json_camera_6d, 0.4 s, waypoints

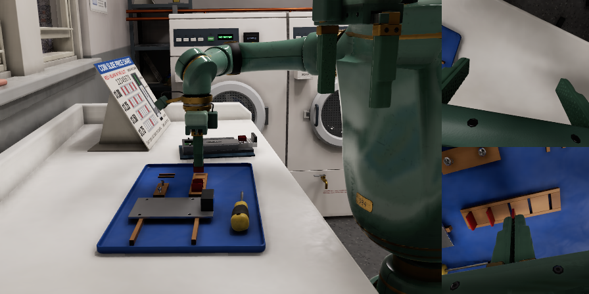R -51 31 1052, 1 97 25, 1 -25 97, 2. L 151 -67 531, 1 97 25, 25 24 -94, 110. Base. Camera 355, -2 -97 -25
{"right": {"position": [-0.051, 0.031, 1.052], "rotation": [-1.000, 0.009, 0.017, 0.015, -0.253, 0.967], "gripper": 0.002}, "left": {"position": [0.151, -0.067, 0.531], "rotation": [0.969, -0.075, 0.237, 0.248, 0.238, -0.939], "gripper": 0.110}, "base": [0.000, 0.000, 0.000]}

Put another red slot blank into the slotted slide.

{"right": {"position": [0.008, -0.015, 1.187], "rotation": [-0.999, 0.026, -0.044, -0.049, -0.251, 0.967], "gripper": 0.003}, "left": {"position": [0.151, -0.067, 0.531], "rotation": [0.969, -0.074, 0.237, 0.248, 0.238, -0.939], "gripper": 0.110}, "base": [0.000, 0.000, 0.000]}
